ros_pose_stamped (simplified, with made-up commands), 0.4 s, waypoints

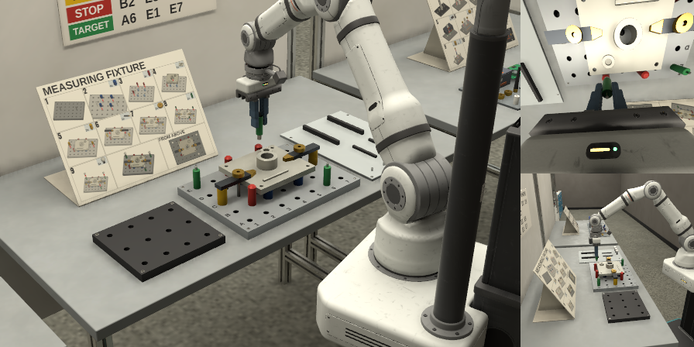R 594 -254 145, -1 1 -100, 26 97 1, 17. Camera -390 1185 949, 49 -72 -48, -83 -56 0
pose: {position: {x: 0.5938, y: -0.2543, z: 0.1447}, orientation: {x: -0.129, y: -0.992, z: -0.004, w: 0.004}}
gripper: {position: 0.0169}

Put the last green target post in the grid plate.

pose: {position: {x: 0.5774, y: -0.3408, z: 0.1078}, orientation: {x: -0.129, y: -0.992, z: -0.002, w: 0.003}}
gripper: {position: 0.0000}
